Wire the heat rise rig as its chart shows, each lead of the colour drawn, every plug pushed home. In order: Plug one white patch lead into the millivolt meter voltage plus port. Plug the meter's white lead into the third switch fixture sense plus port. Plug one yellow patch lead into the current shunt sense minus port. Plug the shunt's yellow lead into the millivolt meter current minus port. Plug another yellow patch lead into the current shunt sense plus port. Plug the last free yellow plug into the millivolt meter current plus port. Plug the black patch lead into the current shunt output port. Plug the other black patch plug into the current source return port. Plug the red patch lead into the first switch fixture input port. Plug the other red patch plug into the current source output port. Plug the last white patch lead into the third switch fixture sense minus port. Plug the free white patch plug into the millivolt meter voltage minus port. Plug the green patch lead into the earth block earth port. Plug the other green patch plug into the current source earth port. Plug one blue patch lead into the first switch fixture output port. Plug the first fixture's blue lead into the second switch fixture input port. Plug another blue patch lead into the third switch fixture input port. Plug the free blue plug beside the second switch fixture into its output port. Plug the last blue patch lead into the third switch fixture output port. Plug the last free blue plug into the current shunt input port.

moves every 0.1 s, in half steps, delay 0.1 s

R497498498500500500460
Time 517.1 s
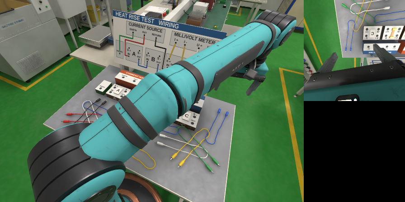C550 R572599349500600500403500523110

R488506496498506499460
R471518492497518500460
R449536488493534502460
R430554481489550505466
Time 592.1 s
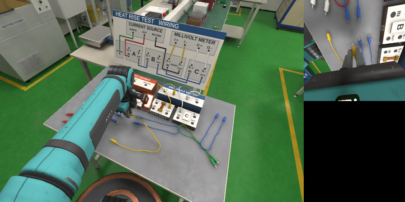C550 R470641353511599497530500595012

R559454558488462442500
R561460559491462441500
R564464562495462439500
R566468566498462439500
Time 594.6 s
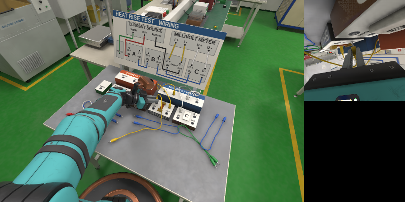C550 R503654385586542530467500594012

R502506501
R503504500
R501504498
R500504500
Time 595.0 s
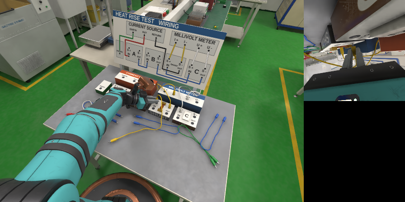C550 R503655385586542530467501594012

hold
hold
hold
R500508500
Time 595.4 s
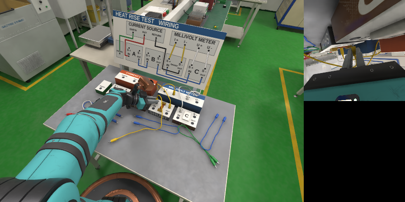C550 R503655385586542529467501594012

R500514500
R500520500
R500522500
R500520500
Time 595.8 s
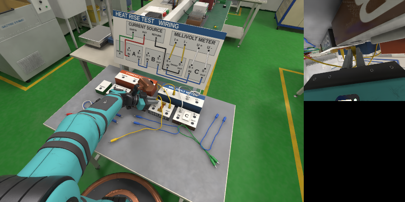C550 R503657385586542530467501594012

R500512500
R500506500
R500498500
R500496500
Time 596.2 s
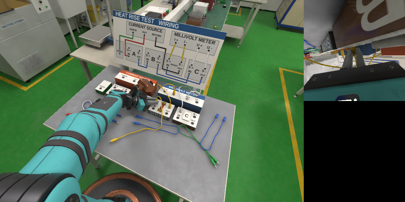C550 R503657385586541529467501595012

hold
hold
hold
R500496500503500500515
hold
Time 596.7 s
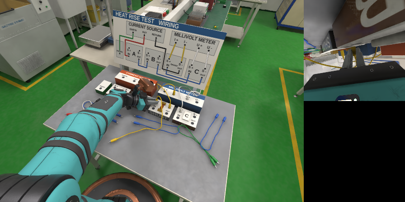C550 R503657385586543529467501594012

hold
hold
R488490493
R465478487
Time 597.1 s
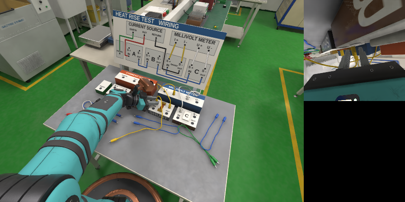C550 R503657385586542530467500595027

R433458476499500502500
R403436464499500504500
R395414458495498516500
R407398454487496535500
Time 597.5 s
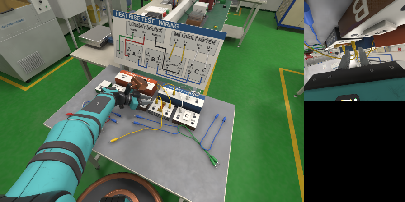C550 R490649381585544530467500594027

R426398449481496553500
R436408438474496566500
R437430427474496570500
R437454417474494573500
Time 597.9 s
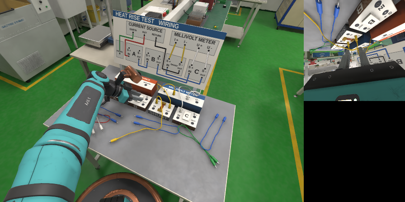C550 R479634372566571524466501594027

R436478411474494573500
R438496408471494573500
R438512408471494573500
R438524408471494573500
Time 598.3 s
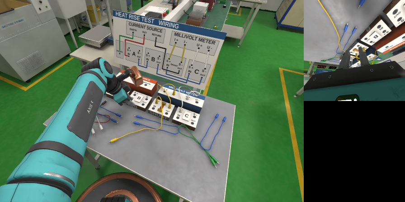C550 R469633357533594513463500593027

R440536409471496573500
R442546410470496572500
R444558414468496571500
R447572417468496571500
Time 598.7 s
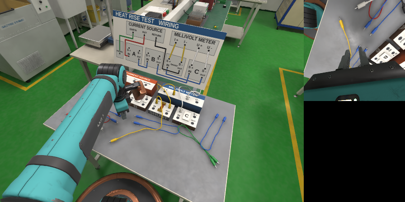C550 R460640343494600497460500592027

R454582427471496563500
R464586441478496551500
R475578460485498534500
R484564478
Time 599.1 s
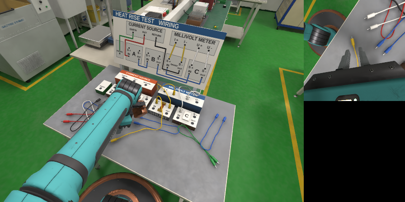C550 R453653333464592484458500591027

R493544490
R495526496
hold
hold
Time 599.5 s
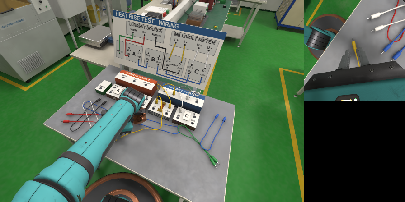C550 R452659332461591482458500591027

hold
hold
R490518493
R482538487
R476548485
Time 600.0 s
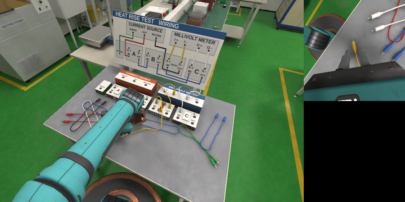C550 R451662332462591482458500591027

R479544487
R484530491
R492518494
R495508496
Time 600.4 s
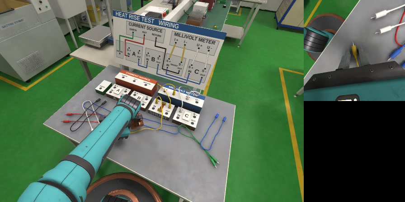C550 R448668330462591482458500591027

hold
hold
R500500497500500500474
hold
hold
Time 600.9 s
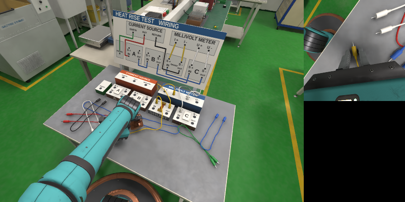C550 R448668330462591482458500591012

hold
R498496499
R501480498
R503460502501500498500
R516434512507500488500
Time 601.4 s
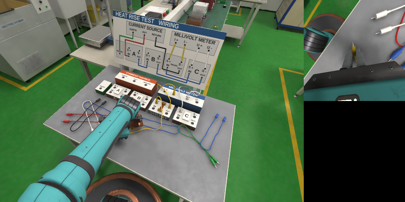C550 R448666330462591482458500591012

R527416524511498478500
R534416535513496472500
R536428539513496472500
R526454529510498480500
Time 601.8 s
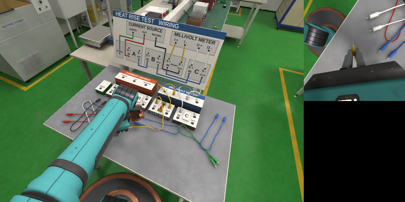C550 R453654335474596488457500590012

hold
R504490505
hold
hold
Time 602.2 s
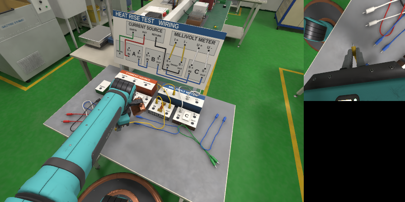C550 R455651337479597490457500590012

hold
R522474524509498484500
R546448549516496467500
R570424574525494449500
R582414587531492441500
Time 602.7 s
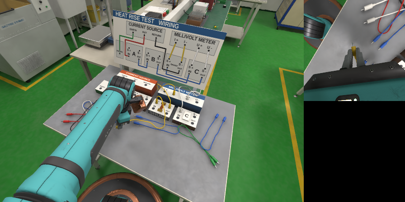C550 R459646342488599494456500590012

R586414595534492436500
R590420600537492433500
R593430600538492434500
R594436601540492432500
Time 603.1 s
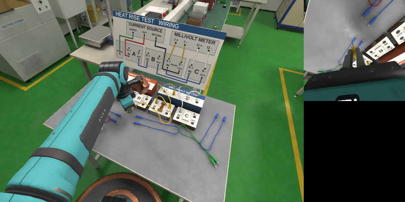C550 R473634357523597512452500588012

R598444604541492433500
R601450606541492433500
R606466612540492435500
R608488613539492437500
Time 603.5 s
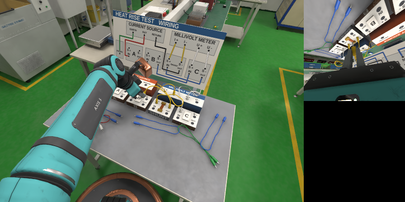C550 R489625373554578532448500586012

R601522609538492441500
R591556596536492447500
R567576571527492460500
R546584546516494475500
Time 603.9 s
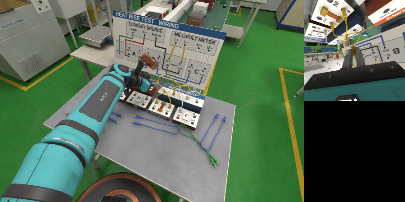C550 R506629391573549547446500584012

R525570523509496487500
R513552509
R505528504
hold
